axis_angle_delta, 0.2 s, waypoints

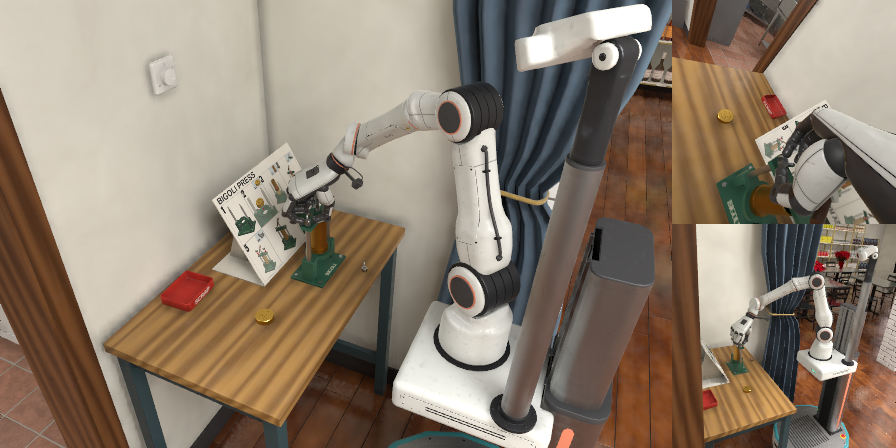R 582 -193 1053, 8 -11 -99, 86 52 1, 7, tips 25 45 155, 26 87 157, 8 61 105, -14 57 94, -30 55 85. Base. Camera -30 911 1889, 36 -75 -55, -90 -43 0

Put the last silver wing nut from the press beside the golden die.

position: 0.0 0.0 0.0; gripper: 0.3; thumb: 0.0 0.2 0.0; index: 0.0 -0.3 0.0; middle: 0.0 0.0 0.0; ring: 0.0 0.0 0.0; little: 0.0 0.0 0.0
base: 0.0 0.0 0.0
